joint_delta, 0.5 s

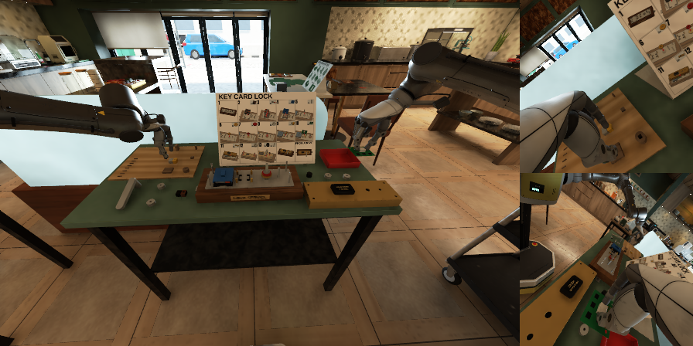R joints 85 78 -68 83 134 -84 -63, 631 -376 157, 1 -1 -100, 2 100 -1, 7, tips 16 35 134, 17 66 135, 7 48 70, -11 45 62. L joints 111 71 -117 105 75 -42 66, 728 309 104, -1 -1 -100, -100 0 1, 20, tips 14 -26 134, 16 -76 136, 7 -47 79, -11 -43 71. Torso joints 532. Base. Camera 142 -5 443, 79 -4 -62, -6 -100 0

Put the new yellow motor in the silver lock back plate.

R500501500501501500501493t501507498i501493498m500500500r500499501 L438430506337569557393501t500501500i500501500m500500500r500500499 B500500500
